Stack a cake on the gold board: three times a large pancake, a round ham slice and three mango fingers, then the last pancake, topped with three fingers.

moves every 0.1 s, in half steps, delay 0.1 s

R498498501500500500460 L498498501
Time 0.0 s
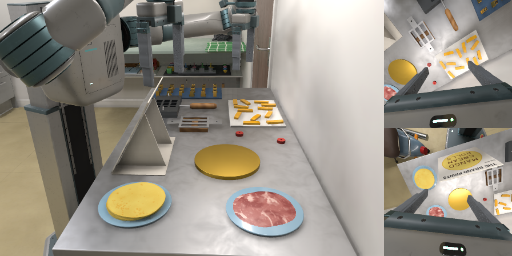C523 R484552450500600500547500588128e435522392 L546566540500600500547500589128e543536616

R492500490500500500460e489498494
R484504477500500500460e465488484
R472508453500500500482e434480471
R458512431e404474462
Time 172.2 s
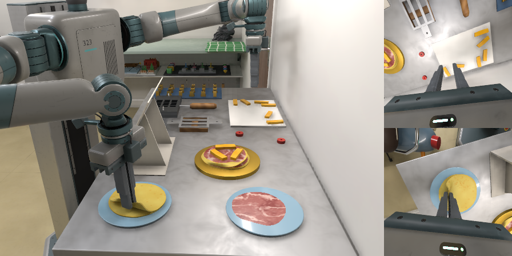C523 R463613407503600505547495588005e380542377 L556583536505600498527500596031e540525620

R505450511493500505500
R505444513493500505500
R509438516
R510432520496500502500e531468502
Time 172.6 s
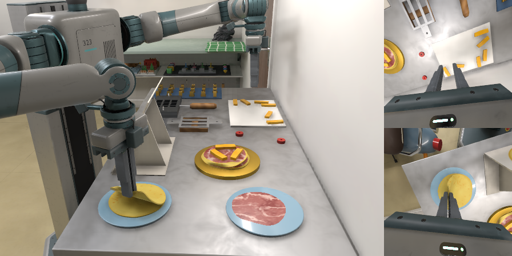C523 R464606409501600502547498588005e383540377 L556583536505600498527500596031e540525621

R512424523
R514418522
R514412522
R515412520
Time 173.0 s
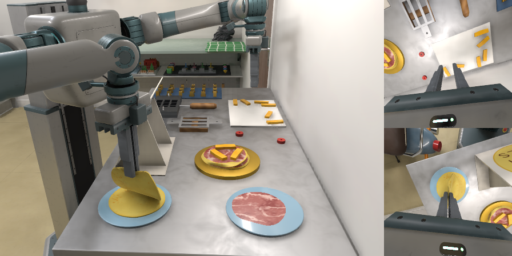C523 R466595412500600500547500588005e387535377 L556583536505600498527500596031e540526620

R518412516
R525416513
R542428506
R560446503e566468511
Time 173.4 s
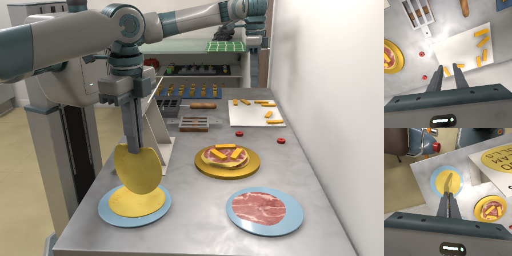C523 R469582414500600501547499588005e392530378 L556583536505600498527500596031e540526620

R575464499
R584480497
R586488498
R588492502
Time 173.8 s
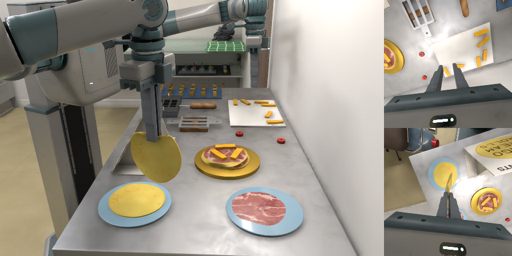C523 R481576414499600501547500588005e403525380 L556583536505600498527500596031e540525620

R588494513
R586494524
R579494538
R573494550e581486533
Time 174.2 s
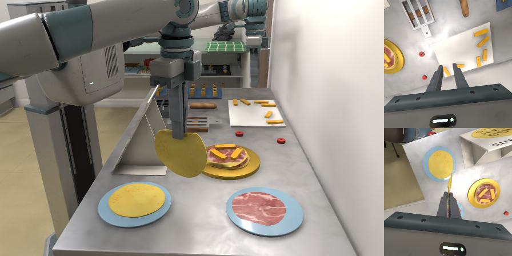C523 R495575416499600501547500588005e416524383 L556583536505600498527500596031e540525621

R563496562
R555498570
R548500578
R542500580
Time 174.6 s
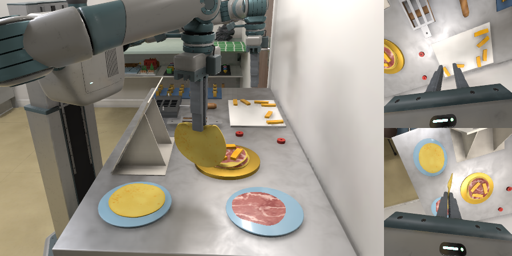C523 R505575425500600500547500588005e428522389 L556583536505600498527500596031e540525621

R540500581
R539500581
R539500581
R539500581e565490546
